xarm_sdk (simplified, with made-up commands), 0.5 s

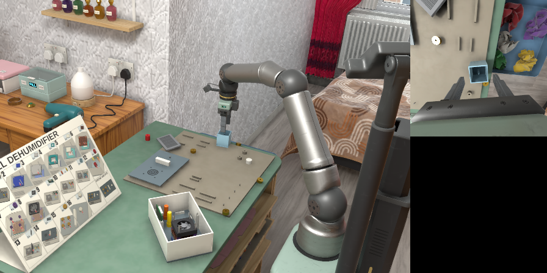R 536 -312 97, 0 0 -100, 21 -98 0, 66. Base. Camera -121 1188 921, 39 -79 -47, -88 -47 5
arm.set_servo_cartesian([535.8, -311.9, 97.0, 179.9, 0.1, 11.9])
arm.set_gripper_position(509)
base.move(0.0, 0.0, 0.0)

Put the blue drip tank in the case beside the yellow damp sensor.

arm.set_servo_cartesian([537.4, -312.1, 62.4, 179.9, 0.0, 11.9])
